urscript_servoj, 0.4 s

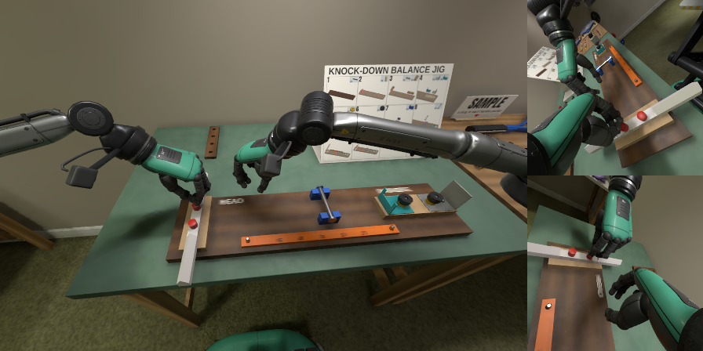R joints 89 46 -82 120 -107 59 -158, 441 -13 103, 0 1 -100, 58 81 1, 25, tips 15 27 124, 24 67 126, 6 67 125, -10 40 66, -21 39 60. L joints 99 64 -94 115 114 -58 -44, 421 127 91, 0 0 -100, -3 100 0, 0, tips 17 -48 120, 25 -56 126, 6 -52 122, -10 -41 60, -21 -40 55. Torso joints 235. Base. Head -5 38. Camera 144 -8 438, 70 -7 -72, -9 -100 1
servoj([1.5524, 0.8100, -1.4251, 2.0949, -1.8640, 1.0352, -2.7642]) # right
rq_move(190) # right
set_thumb([0.015, 0.027, 0.124]) # right
set_index([0.024, 0.067, 0.126]) # right
set_middle([0.006, 0.067, 0.125]) # right
set_ring([-0.010, 0.040, 0.066]) # right
set_little([-0.021, 0.039, 0.060]) # right
servoj([1.7225, 1.1096, -1.6372, 2.0107, 1.9833, -1.0207, -0.7685]) # left
rq_move(255) # left
set_thumb([0.017, -0.048, 0.120]) # left
set_index([0.025, -0.056, 0.126]) # left
set_middle([0.006, -0.052, 0.122]) # left
set_ring([-0.010, -0.041, 0.060]) # left
set_little([-0.021, -0.040, 0.055]) # left
set_torso([0.235])
set_base([0.000, 0.000, 0.0000])
set_head([-0.0882, 0.6622])

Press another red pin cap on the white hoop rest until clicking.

set_index([0.023, 0.067, 0.126]) # right
set_ring([-0.010, 0.040, 0.065]) # right
set_little([-0.021, 0.039, 0.059]) # right
rq_move(190) # left
set_thumb([0.015, -0.028, 0.124]) # left
set_index([0.023, -0.067, 0.125]) # left
set_middle([0.006, -0.067, 0.125]) # left
set_ring([-0.010, -0.040, 0.066]) # left
set_little([-0.021, -0.039, 0.059]) # left
set_base([0.000, 0.000, 0.0001])
